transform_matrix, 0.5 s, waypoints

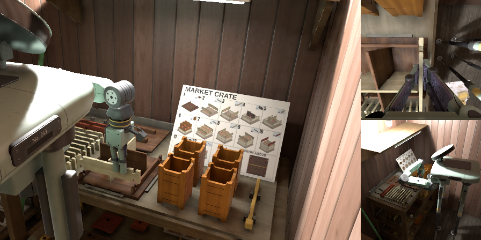R 415 -154 111, 0 0 -100, -99 15 0, 8. Base. Camera -379 -470 663, 90 15 -41, 19 -98 6
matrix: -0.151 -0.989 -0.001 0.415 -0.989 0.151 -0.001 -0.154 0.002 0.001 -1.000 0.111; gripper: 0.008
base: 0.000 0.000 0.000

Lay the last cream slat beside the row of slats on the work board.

matrix: -0.152 -0.988 0.003 0.411 -0.988 0.152 0.001 -0.132 -0.001 -0.003 -1.000 0.157; gripper: 0.000
